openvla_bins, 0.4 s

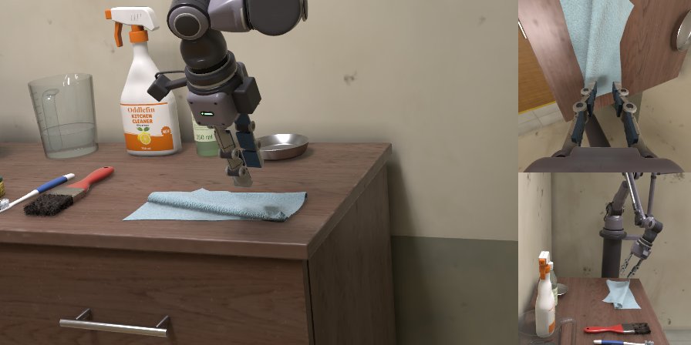R -17 -10 1083, 26 73 63, 38 -68 63, 28. Camera 363, -10 -96 -28

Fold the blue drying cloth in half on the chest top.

104 114 167 102 159 160 67
